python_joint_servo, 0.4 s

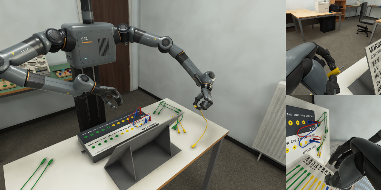R joints 40 76 -90 137 -19 -15 9, 384 -32 267, 70 25 -67, -34 94 0, 24, tips 17 26 123, 25 67 125, 6 67 125, -13 40 66. L joints 66 55 -121 40 25 58 111, 659 332 238, -18 -59 -79, -93 35 -5, 1, tips 17 -33 107, 25 -56 109, 6 -45 65, -13 -42 57. Torso joints 843. Base. Camera 1104 -448 763, -68 57 -46, 63 77 2
right.servo_j([0.703, 1.329, -1.569, 2.383, -0.334, -0.264, 0.163])
right.gripper.move(0.024)
right.move_thumb(0.017, 0.026, 0.123)
right.move_index(0.025, 0.067, 0.125)
right.move_middle(0.006, 0.067, 0.125)
right.move_ring(-0.013, 0.040, 0.066)
left.servo_j([1.149, 0.965, -2.106, 0.704, 0.434, 1.013, 1.940])
left.gripper.move(0.001)
left.move_thumb(0.017, -0.033, 0.107)
left.move_index(0.025, -0.056, 0.109)
left.move_middle(0.006, -0.045, 0.065)
left.move_ring(-0.013, -0.042, 0.057)
torso.move(0.843)
base.move(0.000, 0.000, 0.000)

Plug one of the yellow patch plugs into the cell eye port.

right.servo_j([0.688, 1.319, -1.561, 2.373, -0.335, -0.262, 0.154])
right.move_index(0.025, 0.068, 0.124)
right.move_ring(-0.013, 0.040, 0.067)
left.servo_j([1.138, 0.952, -2.104, 0.684, 0.438, 1.018, 1.938])
left.gripper.move(0.000)
left.move_thumb(0.018, -0.036, 0.106)
left.move_index(0.025, -0.054, 0.107)
torso.move(0.881)
